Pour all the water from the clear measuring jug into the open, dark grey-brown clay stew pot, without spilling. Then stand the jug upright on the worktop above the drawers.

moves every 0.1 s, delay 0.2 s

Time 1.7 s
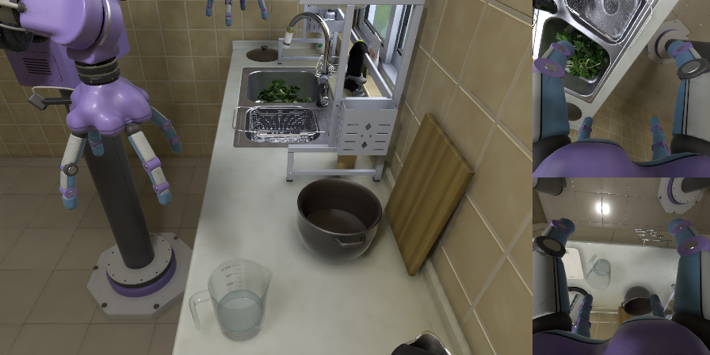C538 R435599389500600500566500575196t500390679i609500679m500609679r391500679 L472590626500600500480500402195t500610679i610500679m500390679r390500679

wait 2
R501501500501500499500
R503502500502501498500
R505503500504502496500
R508504500506503495500
R510505500507503494500
R511506499508503493500
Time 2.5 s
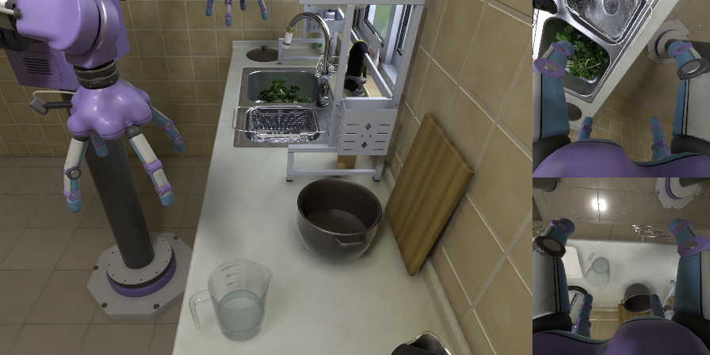C538 R438600389506600507568491573196t500390679i609500679m500609679r391500679 L472590626500600500480500402195t500610679i610500679m500390679r390500679

R513506499509504491500
R515507499511505490500
R517508499512506489500
R518508499513507488500
R519507498513507488500
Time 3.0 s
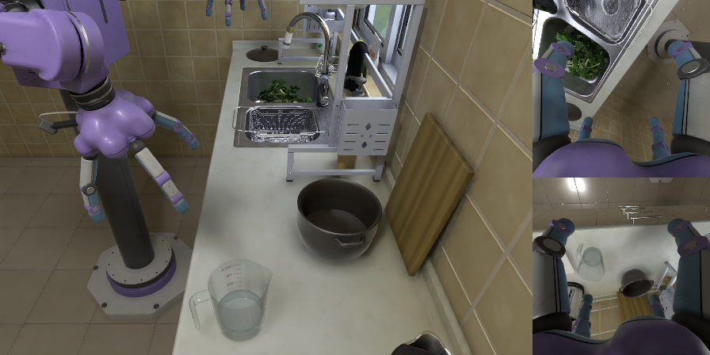C538 R446603389522595522570469564196t500390679i609500679m500609679r391500679 L472591626500600500480500402195t500610679i610500679m500390679r390500679

R521507498514508488500
R522507497514508488500
R521507497515509487500
R521507496515509487500
R522507496515509488500
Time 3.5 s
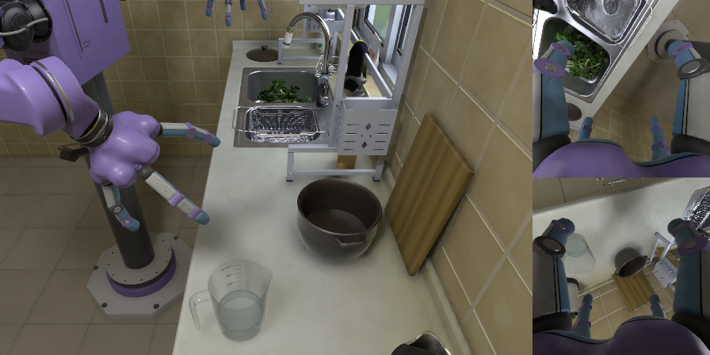C538 R457606388546580539568440542196t500390679i609500679m500609679r391500679 L472590626500600500480500402195t500610679i610500679m500390679r390500679

R521507495515509489500
R520507495515509489500
R519508494514509490500
R517507494513509492500
R516506495512508493500
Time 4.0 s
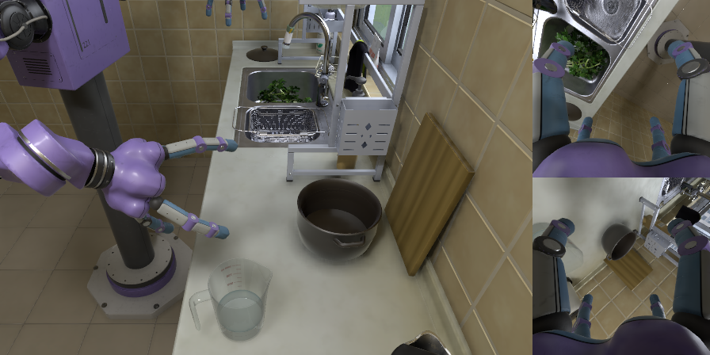C538 R468610386567556549559420513196t500390679i609500679m500609679r391500679 L472590626500600500480500402195t500610679i610500679m500390679r390500679

R514507495510507493500
R513507496509506494500
R510506496508505495500
R508504498507504496500
R506504498505504497500
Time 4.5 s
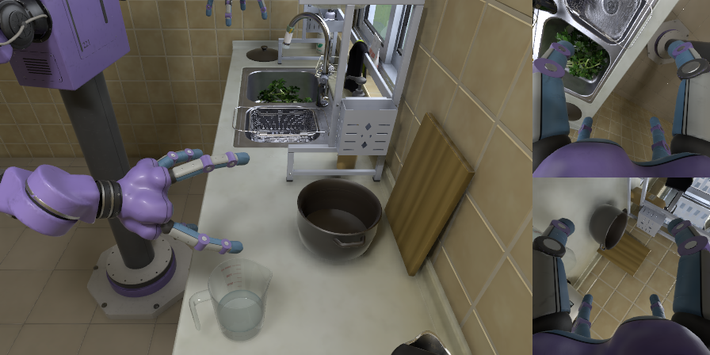C538 R475612384578539549549414490196t500390679i609500679m500609679r391500679 L472590626500600500480500402195t500610679i610500679m500390679r390500679

R504503499503503498500
hold
R501500500501500500500
hold
R500500500
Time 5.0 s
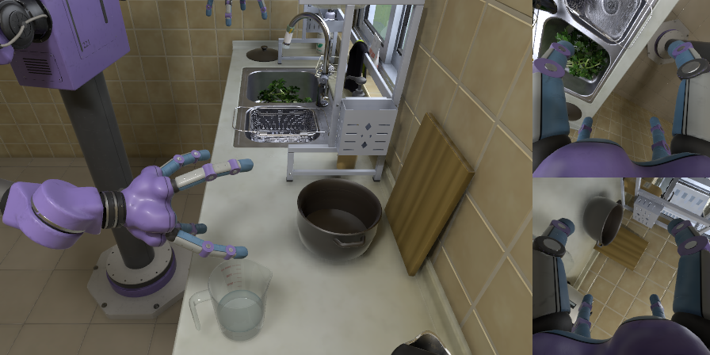C538 R477613383581534548546413484196t500390679i609500679m500609679r391500679 L472590626500600500480500402195t500610679i610500679m500390679r390500679

hold
R501500500500501499500
R503501500501502499500
R506502501503504498500
R510503501505508495500
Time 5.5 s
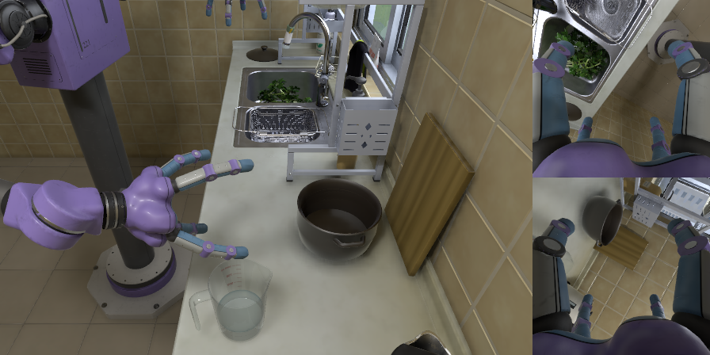C538 R478613383582533548545413482196t500390679i609500679m500609679r391500679 L472590626500600500480500402195t500610679i610500679m500390679r390500679

R512503500507511494500
R514503499508514494500
R514503499508516494500
R513504498508517495500
R512503497507518496500
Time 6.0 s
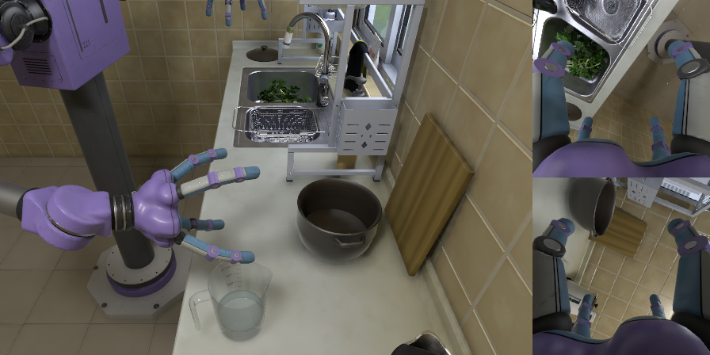C538 R485614383594518530530412462196t500390679i609500679m500609679r391500679 L472590626500600500480500402195t500610679i610500679m500390679r390500679

R511503497506518497500
R508502497505519498500
R506501497504519499500
R504501497503519500500
R501498497503519500500
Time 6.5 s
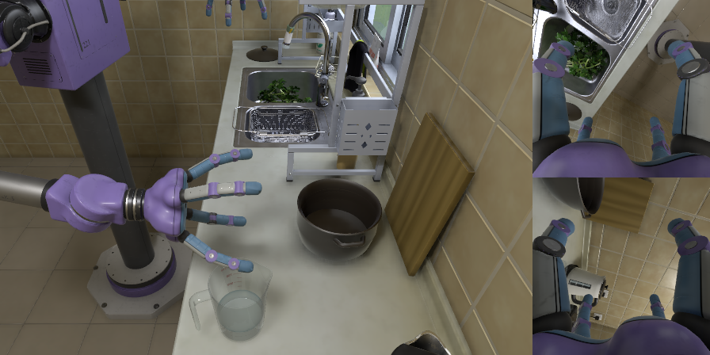C538 R489615380599513503512416448196t500390679i609500679m500609679r391500679 L472590626500600500480500402195t500610679i610500679m500390679r390500679

R497496497504519501500
R495495497505519502500
R493495497506518503500
R491495497508517504500
R490495496509516505500
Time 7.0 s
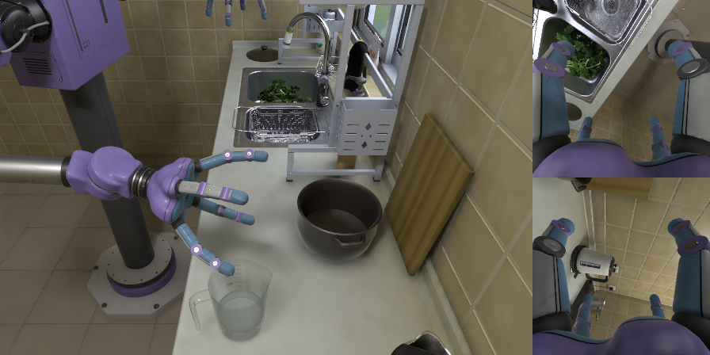C538 R488614377594516471495421440196t500390679i610500679m500609679r391500679 L472590626500600500480500402195t500610679i610500679m500390679r390500679

R489495496510515506500
R489496496511514507500
R488498495513513507500
R489500495514512507500
R489503495514511507500
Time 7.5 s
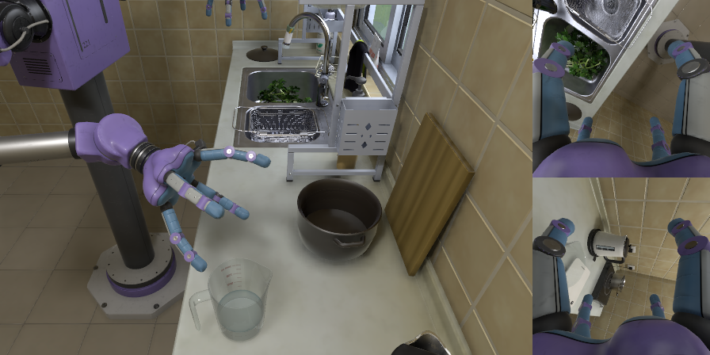C538 R481613374580536451484434426196t500390679i610500679m500609679r390500679 L472590626500600500480500402195t500610679i610500679m500390679r390500679

R489506496515510507500
R490508497516509507500
R491510497517508506500
R491511497517507505500
R491511496517507505500
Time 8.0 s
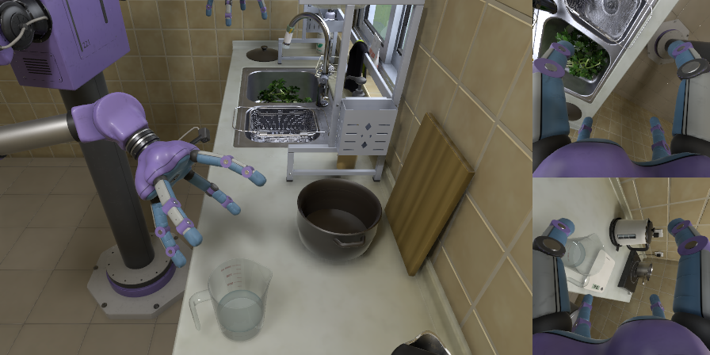C538 R476617373568556452478454414196t500390679i610500679m500609679r391500679 L472590626500600500480500402195t500610679i610500679m500390679r390500679

R491511497517507505500
R491512497517507505500
R491511496517507505500
R491510496517507504500
R491510497517507504500
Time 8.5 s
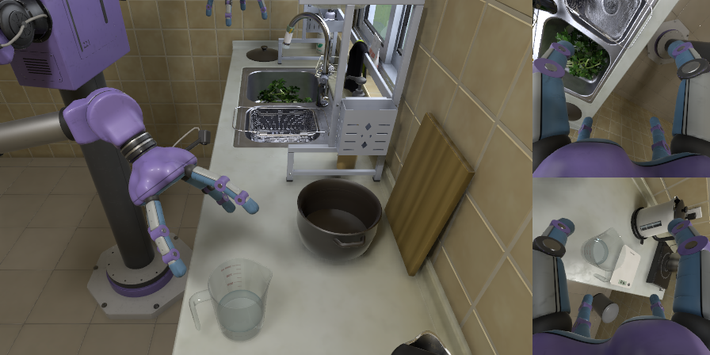C538 R470623371557574465469480407196t500390679i610500679m500609679r391500679 L472590626500600500480500402195t500610679i610500679m500390679r390500679

R492509497515506504500
R493507498513504503500
R495505499510503503500
R496503499506503502500
R498502500504502501500
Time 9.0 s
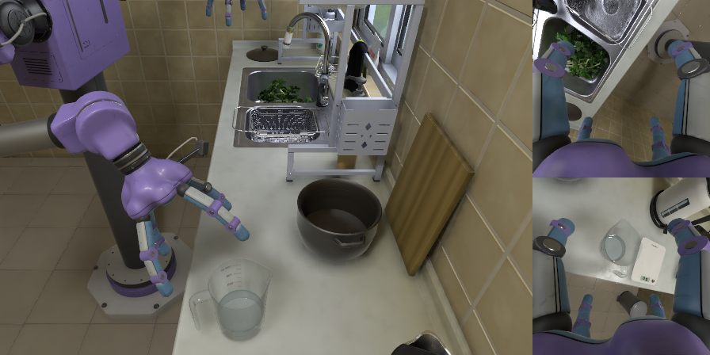C538 R466628371550585482460503408196t500390679i610500679m500609679r391500679 L472590626500600500480500402195t500610679i610500679m500390679r390500679

hold
hold
hold
R503506499t500505500i495500500m500495500r505500500
R507513497
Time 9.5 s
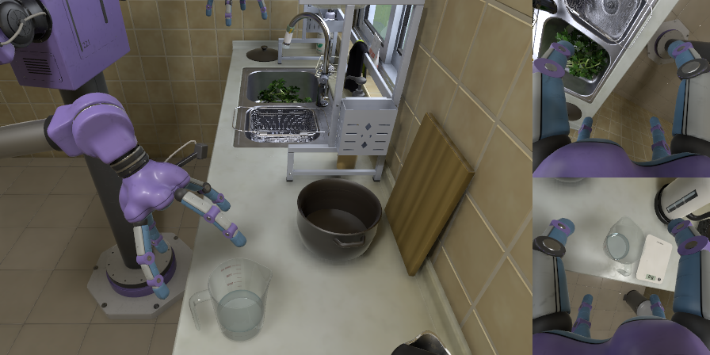C538 R466629371549586483459505409196t500390679i610500679m500609679r391500679 L472590626500600500480500402195t500610679i610500679m500390679r390500679

R512523495t500504500i496500500m500496500r504500500
R517531494t500503500i496500500m500496500r504500500
R520537494t500503500i496500500m500496500r504500500
R522539493t500503500i496500500m500496500r504500500
R521538492t500503500i496500500m500496500r504500500
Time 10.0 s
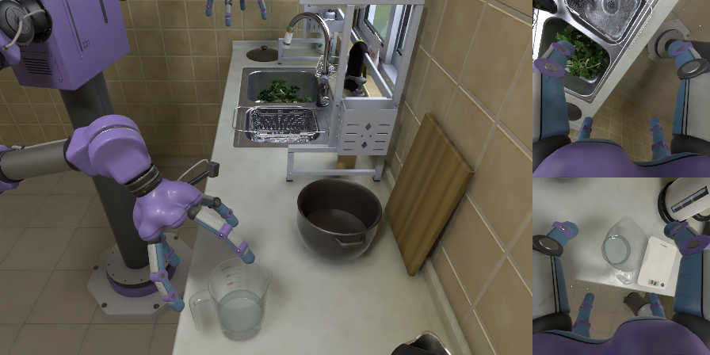C538 R473641368549586484460506409184t500398679i601500679m500601679r399500679 L472590626500600500480500402195t500610679i610500679m500390679r390500679

R520537493t500503500i496500500m500496500r504500500
R518532494t500503500i496500500m500496500r504500500
R515525495t500503500i496500500m500496500r504500500
R509517496t500503500i496500500m500496500r504500500
R505510497t500503500i496500500m500496500r504500500
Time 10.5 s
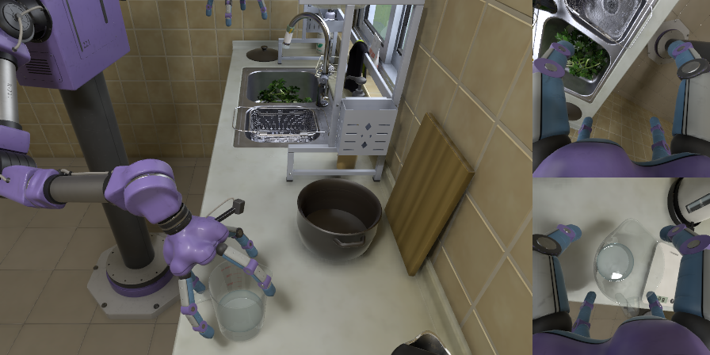C538 R483659365549586484460506409173t500403679i595500679m500595679r405500679 L472590626500600500480500402195t500610679i610500679m500390679r390500679

R502505498t500503500i496500500m500496500r504500500
Rt500503500i496500500m500496500r504500500
Rt500503500i496500500m500496500r504500500
Rt500504500i496500500m500496500r504500500
Rt500504500i496500500m500496500r504500500
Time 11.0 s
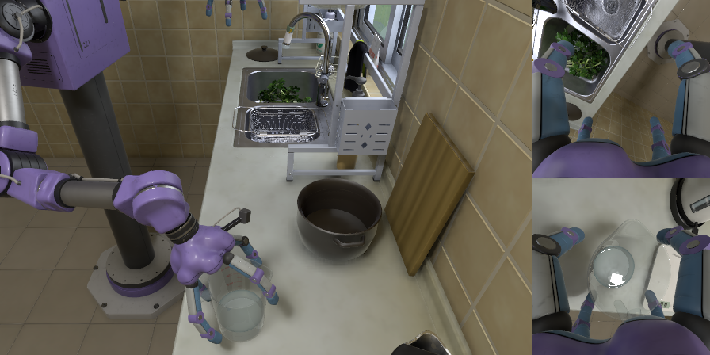C538 R484662364549586483459505409162t500408679i589500679m500589679r411500679 L472590626500600500480500402195t500610679i610500679m500390679r390500679

Rt500504500i496500500m500496500r504500500
Rt500503500i496500500m500496500r504500500
Rt500503500i496500500m500496500r504500500
Rt500504500i501500500m500496500r504500500
Rt500504500m500496500r504500500
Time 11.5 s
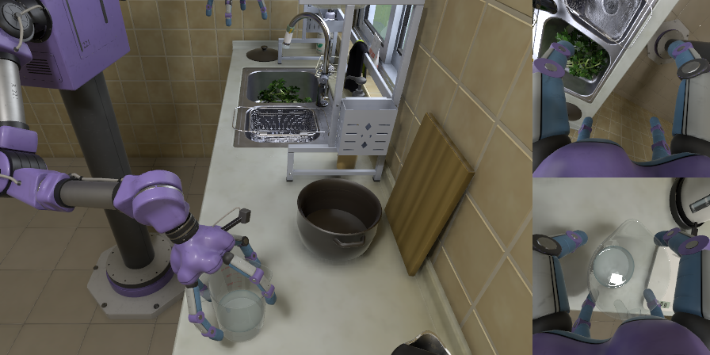C538 R484662364549586483459505409150t500414679i584500679m500583679r417500679 L472590626500600500480500402195t500610679i610500679m500390679r390500679

Rt500504500m500496500r504500500
Rt500503500m500496500r505500500
Rt500503500m500496500r505500500
Rt500503500m500495500r505500500
Rt500503500m500495500r505500500
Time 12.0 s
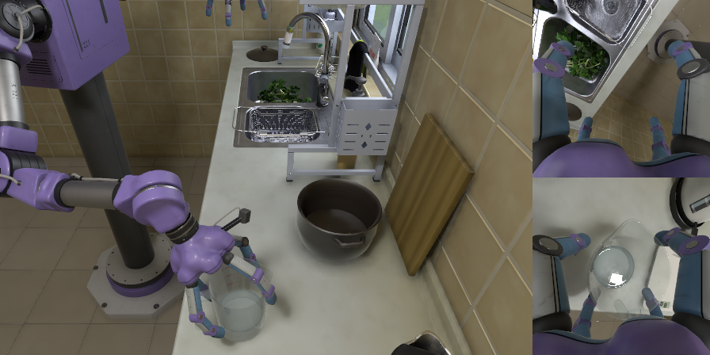C538 R484662364549586483459505409139t500419679i586500679m500578679r423500679 L472590626500600500480500402195t500610679i610500679m500390679r390500679

Rt500503500m500495500r505500500
Rt500503500m500495500r505500500
Rt500497500m500495500r505500500
Rm500495500r505500500
Rm500495500r500500499
